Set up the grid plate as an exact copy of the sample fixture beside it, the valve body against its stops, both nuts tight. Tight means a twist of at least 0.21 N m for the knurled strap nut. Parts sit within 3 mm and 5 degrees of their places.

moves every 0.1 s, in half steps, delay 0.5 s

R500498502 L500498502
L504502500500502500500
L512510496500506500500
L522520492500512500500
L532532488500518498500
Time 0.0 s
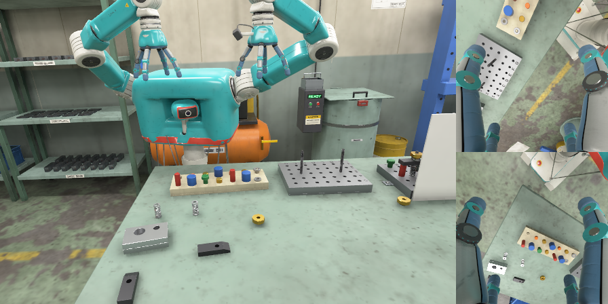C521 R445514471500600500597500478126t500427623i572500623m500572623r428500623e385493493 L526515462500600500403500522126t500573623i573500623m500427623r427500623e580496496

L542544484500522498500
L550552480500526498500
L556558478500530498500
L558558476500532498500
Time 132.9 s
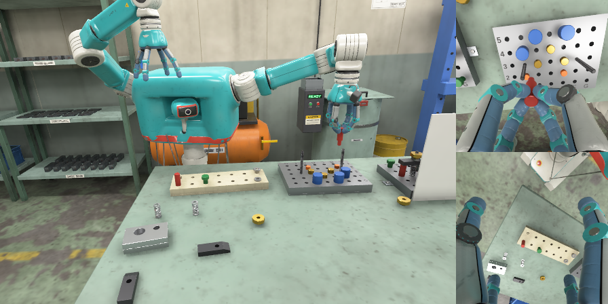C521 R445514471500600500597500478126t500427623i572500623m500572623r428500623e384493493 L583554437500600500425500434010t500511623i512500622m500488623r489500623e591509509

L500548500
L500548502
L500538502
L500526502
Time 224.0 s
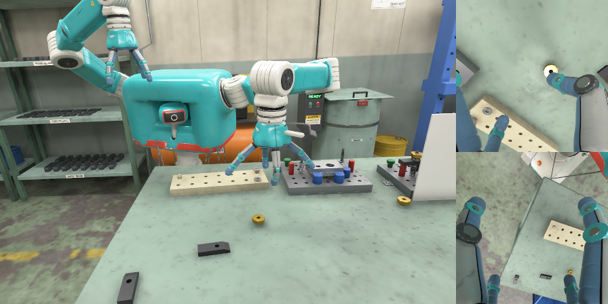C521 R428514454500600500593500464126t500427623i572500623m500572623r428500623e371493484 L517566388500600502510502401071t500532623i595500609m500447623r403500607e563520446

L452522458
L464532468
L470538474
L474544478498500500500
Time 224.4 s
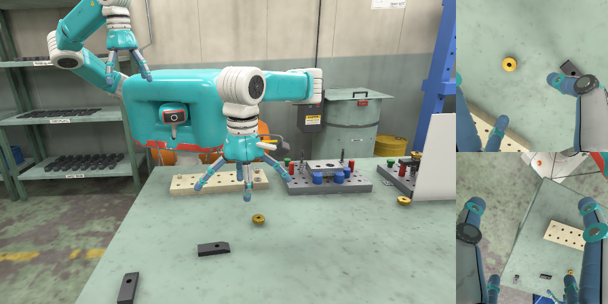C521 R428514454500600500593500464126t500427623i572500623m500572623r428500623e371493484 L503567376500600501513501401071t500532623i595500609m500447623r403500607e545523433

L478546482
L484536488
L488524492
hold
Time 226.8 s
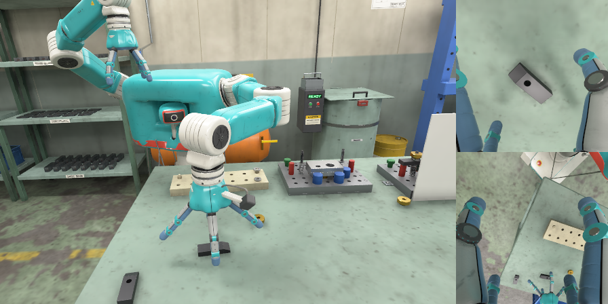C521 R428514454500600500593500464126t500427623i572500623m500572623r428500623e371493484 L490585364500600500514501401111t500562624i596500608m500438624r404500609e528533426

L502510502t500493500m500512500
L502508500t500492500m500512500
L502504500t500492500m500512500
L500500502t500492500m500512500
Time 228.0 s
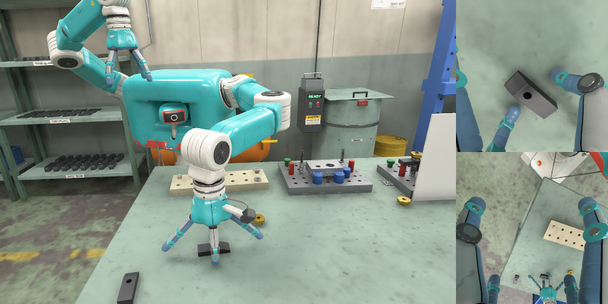C521 R428514454500600500593500464126t500427623i572500623m500572623r428500623e371493484 L490591364500600500514500401046t500532624i596500608m500472623r404500609e528536426

Lt500496500m500503501
Lt500495500m500505500
Lt500495500m500505500
Lt500495500m500505500
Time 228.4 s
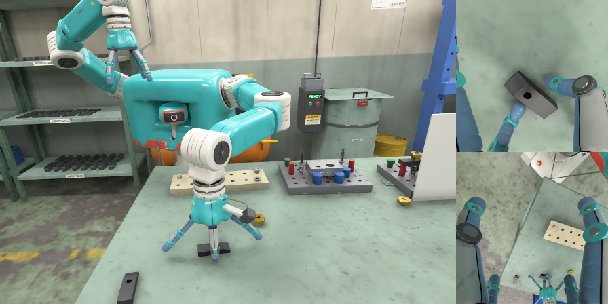C521 R428514454500600500593500464126t500427623i572500623m500572623r428500623e371493484 L490591364500600500514500401035t500527623i596500609m500478623r406500611e528536426

Lt500495500m500501500
Lt500495500
Lt500497500
Lt500491496i498500502m500515493r498500498
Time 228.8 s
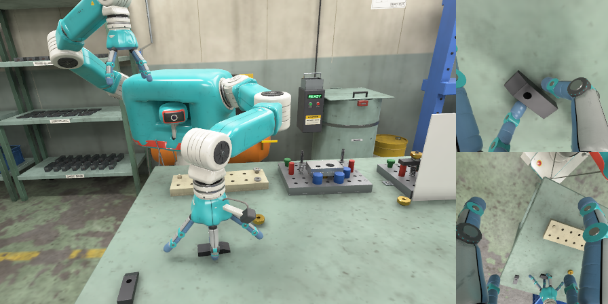C521 R428514454500600500593500464126t500427623i572500623m500572623r428500623e371493484 L490591364500600500514500401027t500522623i596500608m500482623r407500612e528536426

Lt500483490i495500504m500528483r500500499
Lt500478485i495500504m500535474r503500502
Li495500504m500533476r504500503
Lt500478486i495500504r503500502
Li495500504r502500501
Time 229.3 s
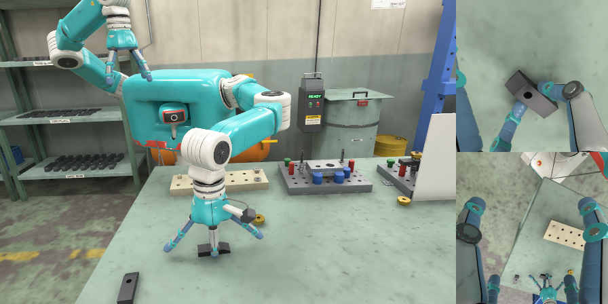C521 R428514454500600500593500464126t500427623i572500623m500572623r428500623e371493484 L490591364500600500514500401020t500517623i596500609m500483623r408500612e528536426

Li494500504m500533476
Li494500504r499500499
Li494500504
Li494500503
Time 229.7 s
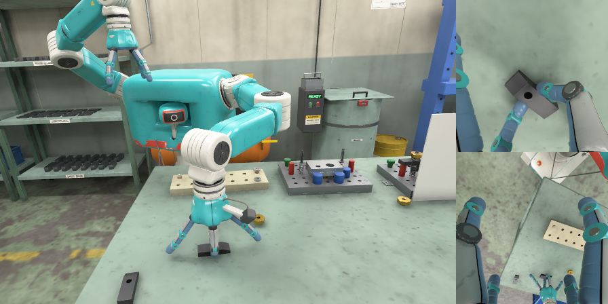C521 R428514454500600500593500464126t500427623i572500623m500572623r428500623e371493484 L490591364500600500514500401017t500516622i590500613m500485623r414500617e528536426

hold
L500494502
L500486502i496500502
L502476502
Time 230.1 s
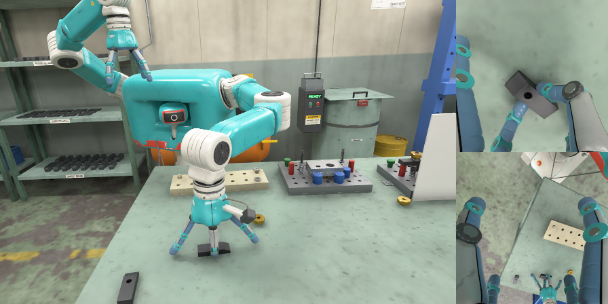C521 R428514454500600500593500464126t500427623i572500623m500572623r428500623e371493484 L490591364500600500514500401017t500516622i584500618m500485623r419500620e528536426

L500472502
L500468502
L500456502
L502442504
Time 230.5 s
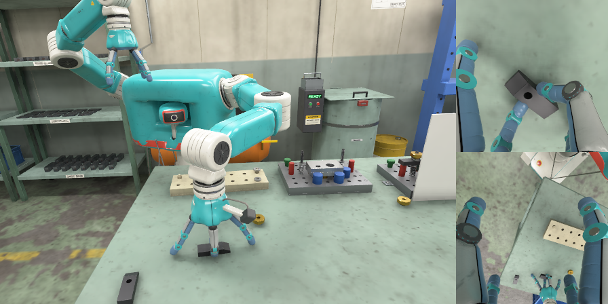C521 R428514454500600500593500464126t500427623i572500623m500572623r428500623e371493484 L490591364500600500514501401017t500516622i579500620m500485623r419500620e528535426

L506430510
L514430520
L532446538
L546464556500502500500
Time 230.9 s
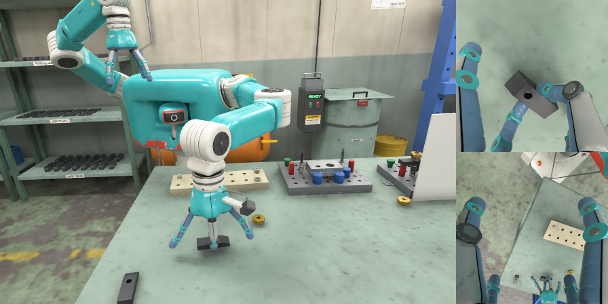C521 R428514454500600500593500464126t500427623i572500623m500572623r428500623e371493484 L490585364500600500514500401017t500516622i576500622m500485623r419500620e528532426

L556478568500504500500
L558484574500504500500
L560486574502504500500
L562486574502504500500e578478556
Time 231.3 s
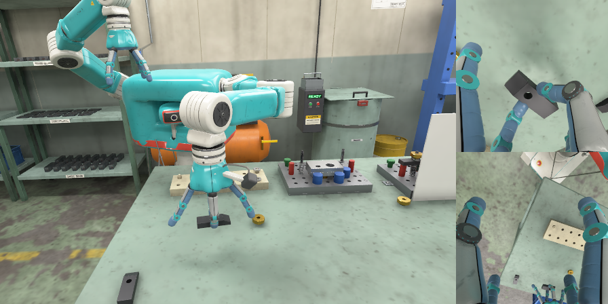C521 R428514454500600500593500464126t500427623i572500623m500572623r428500623e371493484 L493571369500600500514500401017t500516622i576500622m500485623r419500620e534526428

L564488576500504500500e576472564
L564488578500504500500
L564488578502504500500
L564488576502504500500
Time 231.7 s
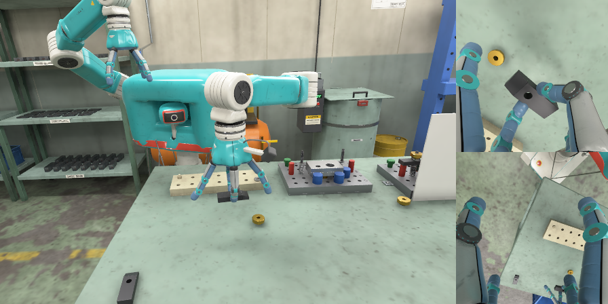C521 R428514454500600500593500464126t500427623i572500623m500572623r428500623e371493484 L505568384500600500511500401017t500516622i576500622m500485623r419500620e553523438

L562486576500504500500
L562486578500504500500
L564486576502504500500
L564486574502504500500
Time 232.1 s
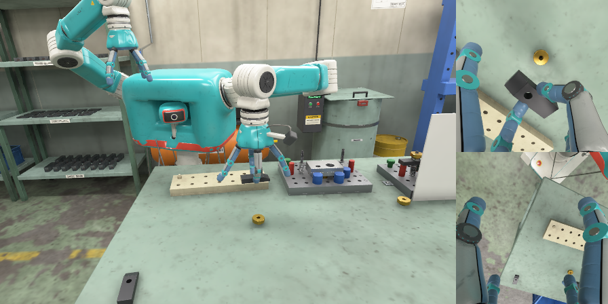C521 R428514454500600500593500464126t500427623i572500623m500572623r428500623e371493484 L517566398500600500508500400017t500516622i576500622m500485623r419500620e569517453

L562488572500504500500e520470602
L562488570500504500500e514476602
L556486564
L546488554502504500500
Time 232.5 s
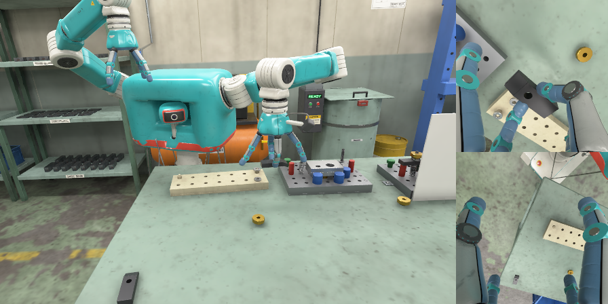C521 R428514454500600500593500464126t500427623i572500623m500572623r428500623e371493484 L531564415500600500505500400017t500516622i576500622m500485623r419500620e579509473

L534494542
L522498528
L512508514500500500500
L504512504
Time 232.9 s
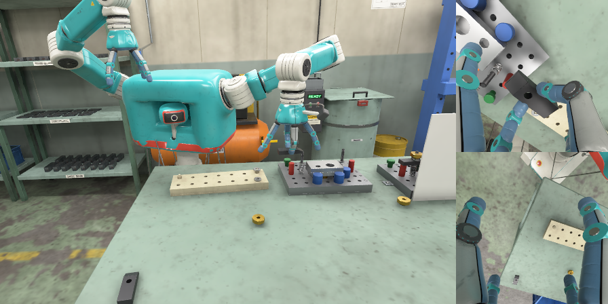C521 R428514454500600500593500464126t500427623i572500623m500572623r428500623e371493484 L544562430500600500502500400017t500516622i576500622m500485623r419500620e582502495

L500506502
L500500500
hold
hold
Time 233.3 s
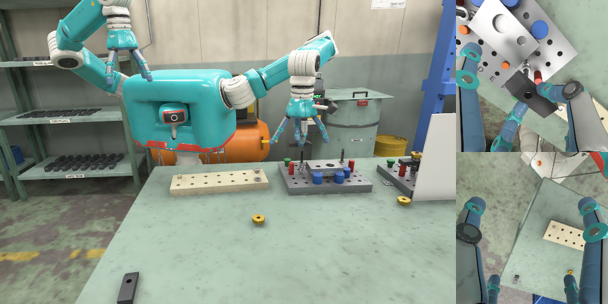C521 R428514454500600500593500464126t500427623i572500623m500572623r428500623e371493484 L551563438500600500501500400017t500516622i576500622m500485623r419500620e581500504

L500500502500500502500
L500502500
L502504500498500502500
L502504500498502502500
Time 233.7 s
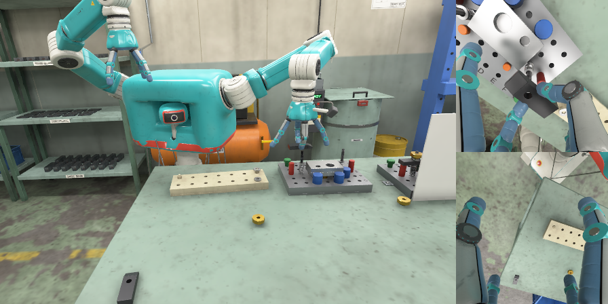C521 R428514454500600500593500464126t500427623i572500623m500572623r428500623e371493484 L551564438500600500501500400017t500516622i576500622m500485623r419500620e581500503

L502502502t500479487i499500500m500533475
L502502502
L500502500
L500502500
hold
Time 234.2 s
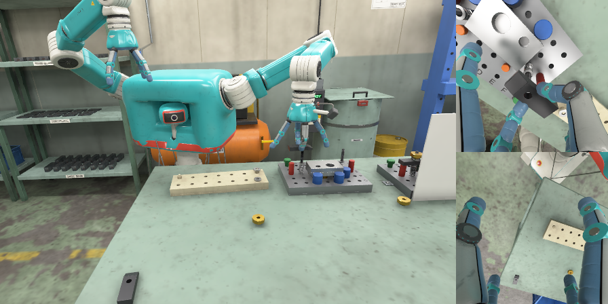C521 R428514454500600500593500464126t500427623i572500623m500572623r428500623e371493484 L551566438499600500501500400017t500516622i576500622m500485623r419500620e581500504

hold
hold
L500506502
L500516502
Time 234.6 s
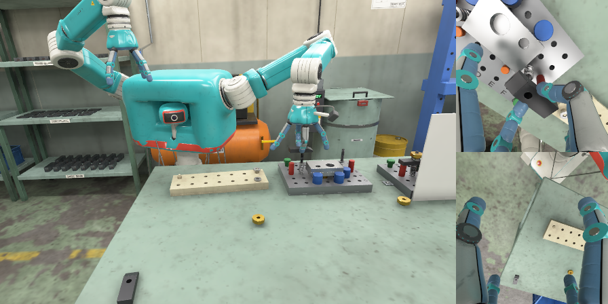C521 R428514454500600500593500464126t500427623i572500623m500572623r428500623e371493484 L551567438498600500500500400017t500516622i575500622m500485623r419500620e581500504

L500520502
L500520502
L500516502
L498512500
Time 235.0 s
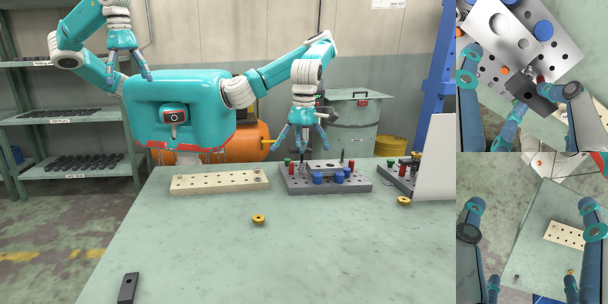C521 R428514454500600500593500464126t500427623i572500623m500572623r428500623e371493484 L551569438498600500500500400017t500516622i575500622m500486623r419500620e581500504

L500508500
L502504500
L502504502
L500504500
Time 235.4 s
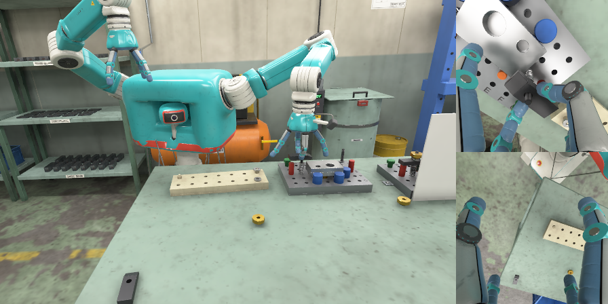C521 R428514454500600500593500464126t500427623i572500623m500572623r428500623e371493484 L551573438498600500500500400017t500516622i575500622m500486623r419500620e581500502

hold
hold
L500498500t500484491m500527482r497500498
Lt500494497m500510495r499500499
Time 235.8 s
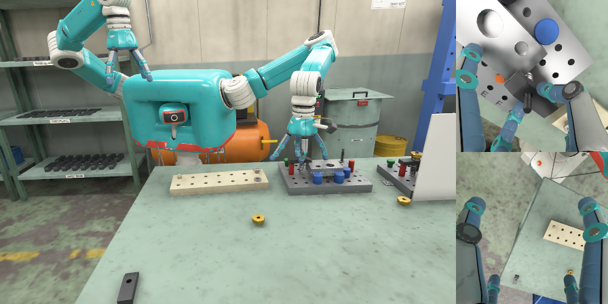C521 R428514454500600500593500464126t500427623i572500623m500572623r428500623e371493484 L551576438498600500500500400017t500516622i575500622m500486623r419500620e581500502

Lt500501500m500499500r499500500
Lt500502500m500498500
Lt500503500m500497500
L500498502t500504500m500497500
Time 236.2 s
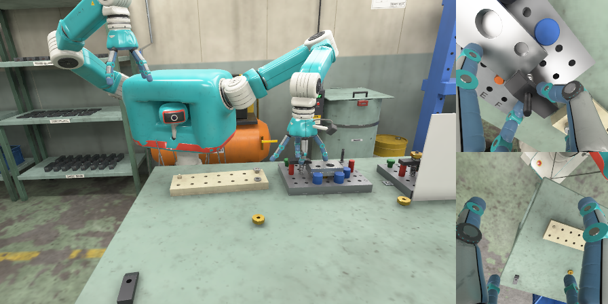C521 R428514454500600500593500464126t500427623i572500623m500572623r428500623e371493484 L551576438498600500500500400017t500516622i575500622m500485623r419500620e581500501

Lt500508501i510500495m500490500r492500495
Lt500506500i514500492m500491500r489500492
Lt500504500i512500493m500493500
Li511500493m500497500r491500493
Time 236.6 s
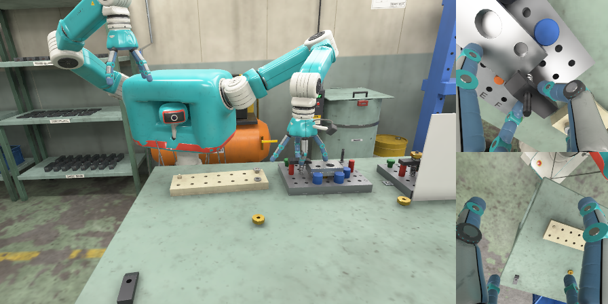C521 R428514454500600500593500464126t500427623i572500623m500572623r428500623e371493484 L551576438498600500500500400024t500519622i575500622m500482623r419500620e581500501

Li508500495r494500495
Li507500495
Li504500497
Lr498500499
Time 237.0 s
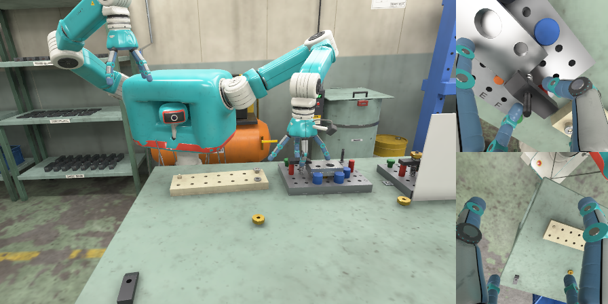C521 R428514454500600500593500464126t500427623i572500623m500572623r428500623e371493484 L551576438498600500500500400039t500526623i587500615m500474623r409500613e581500501

hold
Li501500499
hold
hold
L500488500i502500498
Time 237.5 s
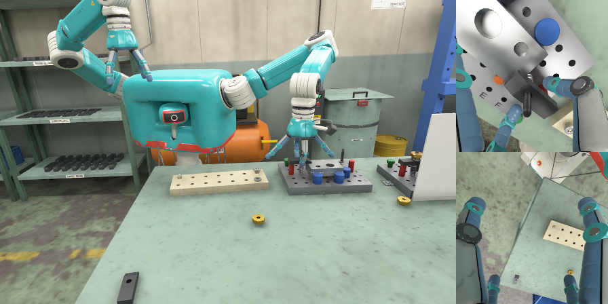C521 R428514454500600500593500464126t500427623i572500623m500572623r428500623e371493484 L551576438498600500500500400039t500526623i595500610m500473623r405500610e581500501

L500478500
L500466502e504504508
L500456500e504506510
L500454500
L502456502
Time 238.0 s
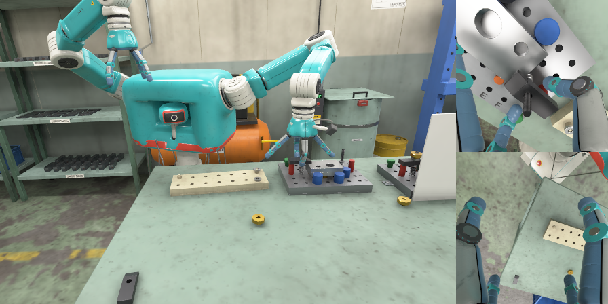C521 R428514454500600500593500464126t500427623i572500623m500572623r428500623e371493484 L551575438498600500500500400039t500526623i595500610m500473623r404500608e581500501

L502462502
L500474502
L500486500
hold
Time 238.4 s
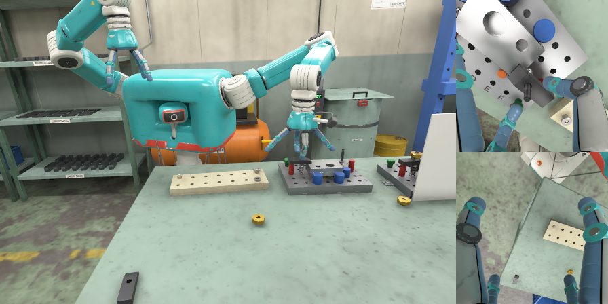C521 R428514454500600500593500464126t500427623i572500623m500572623r428500623e371493484 L551569438498600499500499400039t500526623i595500610m500473623r404500608e581501503

hold
hold
B496500500
B483500500
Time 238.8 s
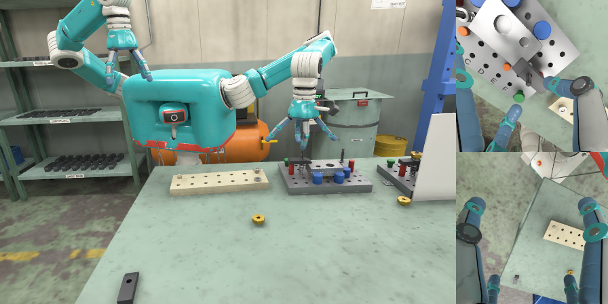C521 R428514454500600500593500464126t500427623i572500623m500572623r428500623e371493484 L551562438498600500500500400039t500526623i595500610m500473623r404500608e581501504

B469500500
L504494512 B460500500
B461500500
B470500500
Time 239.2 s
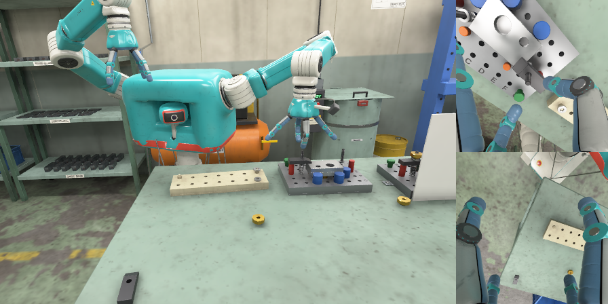C521 R428514454500600500593500464126t500427623i572500623m500572623r428500623e372493485 L551562438498600500500500400039t500526623i595500610m500473623r404500608e581501505

B485500499
B495500495
B499500486
B500500475
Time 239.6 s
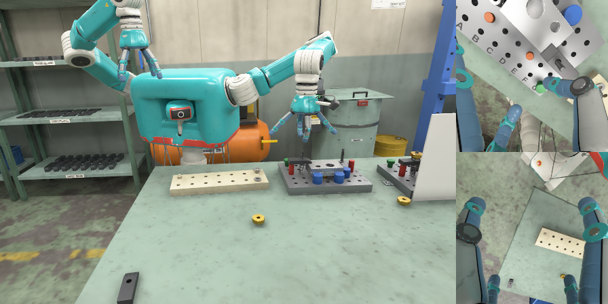C521 R434514470500600500593500464126t500427623i572500623m500572623r428500623e377493499 L557562454498600499500499400039t500526623i595500610m500473623r404500608e587501519

L500496502 B500499465
R500496502 B500498456
B500498447
R498498500 B500497439
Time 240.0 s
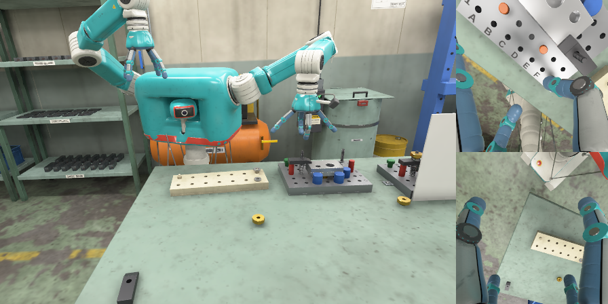C521 R433514472500600500592500462126t500427623i572500623m500572623r428500623e378493504 L556562454498600500497500400039t500526623i595500610m500473623r404500608e588501521

L500496502 B501495434
L498496500 B501494429
B500492424
R500496502 B500490421
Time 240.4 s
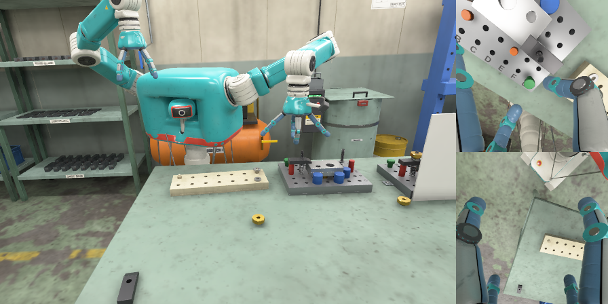C521 R423514476500600500587500450126t500427623i572500623m500572623r428500623e373493513 L542562441498600500484500401039t500526623i595500610m500473623r404500608e583501505

B500488419
B501485420
B501484420
L498498500 B501482426
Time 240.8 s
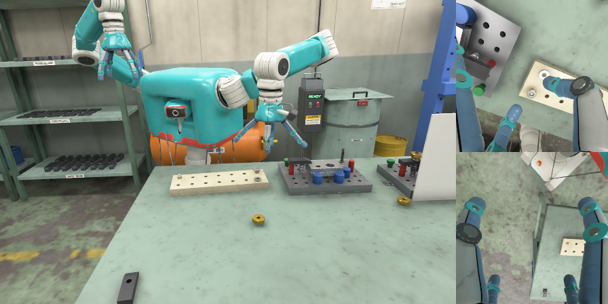C521 R410514483500600500576500435126t500427623i572500623m500572623r428500623e367493530 L520562426498600500466500406039t500526623i595500610m500473623r404500608e571501479

B500480431
B500477435
B500475441
B499474449
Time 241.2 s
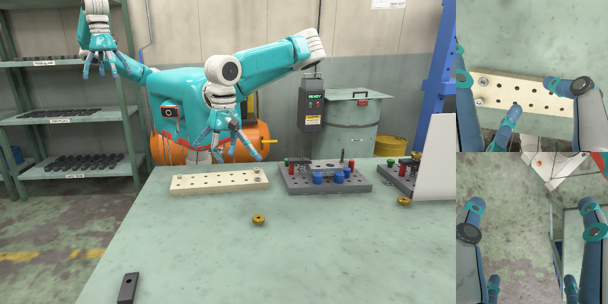C521 R394514495500600500558500418126t500427623i572500623m500572623r428500623e364493552 L487562413498600501444500417039t500526623i595500610m500473623r404500608e549501452

L504498500 B498472456
B498470462
B498468469
B498468480
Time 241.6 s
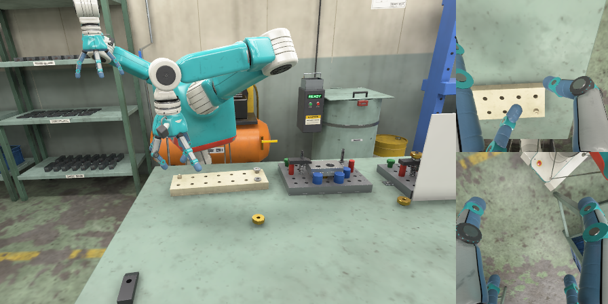C521 R383514508500600500540500408126t500427623i572500623m500572623r428500623e365493569 L457562408499600501428500430039t500526623i595500610m500473623r404500608e526501433

L504498500 B497467489
R506496500
L506496502
hold
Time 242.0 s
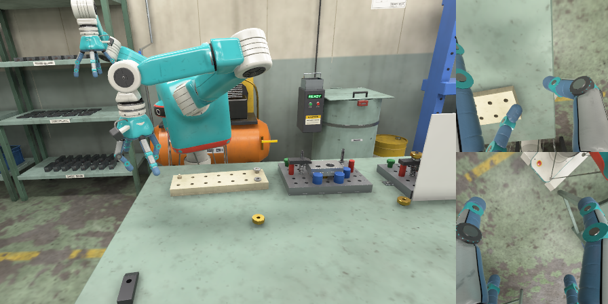C521 R377514516500600500529500404126t500427623i572500623m500572623r428500623e367493579 L440562408499600501421500439039t500526623i595500610m500473623r404500608e511501424

hold
hold
hold
L504500488500502500500 B500500500
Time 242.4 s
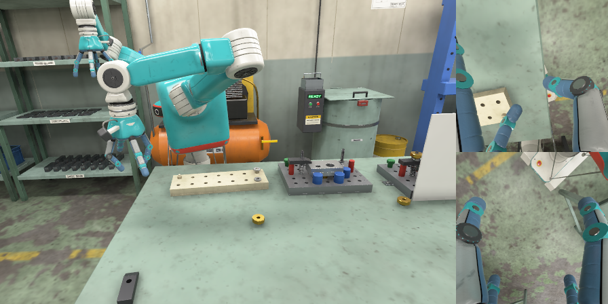C521 R377514516500600500527500404126t500427623i572500623m500572623r428500623e367493580 L438562408499600501420500440039t500526623i595500610m500473623r404500608e509501424

R500498500 L506500474500506500500
L510502456500510500500
R504496504 L512502446500514500500
L518504430498518500500
